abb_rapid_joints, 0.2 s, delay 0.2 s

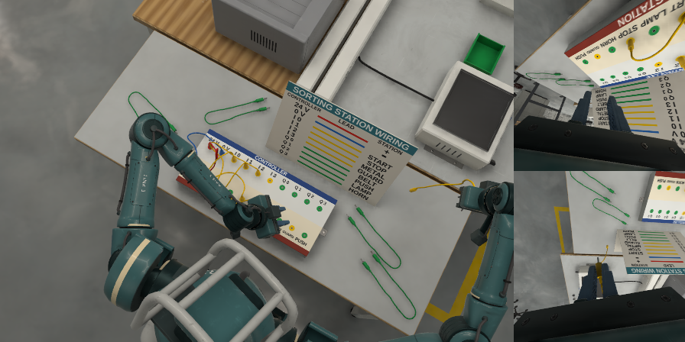R joints 113 50 -90 65 96 -102 2, 552 -384 442, 17 5 -98, -25 97 1, 10. L joints 98 28 -118 133 37 -55 81, 364 -3 195, 43 -44 -79, 71 70 0, 30. Torso joints 471. Base. Camera 100 -52 1511, 25 13 -96, 48 -88 1
T_ROB_R: MoveAbsJ [113.0,50.2,-89.6,65.4,96.4,-102.4,1.9], vmax, fine, tool0;
T_ROB_R: g_MoveTo 10.2;
T_ROB_L: MoveAbsJ [98.2,28.0,-117.8,133.4,37.4,-54.6,81.1], vmax, fine, tool0;
T_ROB_L: g_MoveTo 29.6;
Set_torso [470.8];
Set_base [0.0,0.0,0.0];

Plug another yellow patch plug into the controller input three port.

T_ROB_R: MoveAbsJ [113.4,52.1,-85.3,66.9,99.0,-102.1,-13.5], vmax, fine, tool0;
T_ROB_R: g_MoveTo 0.0;
Set_base [0.0,0.1,0.0];
